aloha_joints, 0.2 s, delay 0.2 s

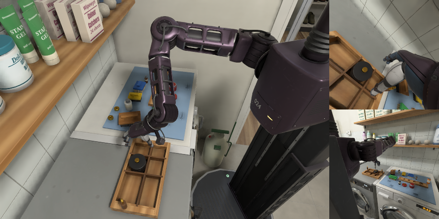R joints 101 29 -130 113 46 -72 121, 501 -119 971, 0 -4 -100, 93 -36 2, 81, tips 12 -8 104, 20 86 105, 5 86 105, -8 34 51, -18 33 48. Torso joints 757. Base. Camera 520 323 1603, -18 -67 -72, -96 27 -1
[1.754, 0.513, -2.263, 1.979, 0.804, -1.253, 2.113, 1.00, 0.012, -0.008, 0.104, 0.020, 0.086, 0.105, 0.005, 0.086, 0.105, -0.008, 0.034, 0.051, -0.018, 0.033, 0.048, 0.757, 0.000, 0.000, 0.000]

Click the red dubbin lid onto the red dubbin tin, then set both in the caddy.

[1.769, 0.919, -2.324, 2.252, 0.555, -1.176, 1.886, 1.00, 0.013, -0.007, 0.105, 0.020, 0.087, 0.105, 0.005, 0.085, 0.106, -0.008, 0.034, 0.055, -0.018, 0.033, 0.050, 0.753, 0.000, 0.000, 0.000]
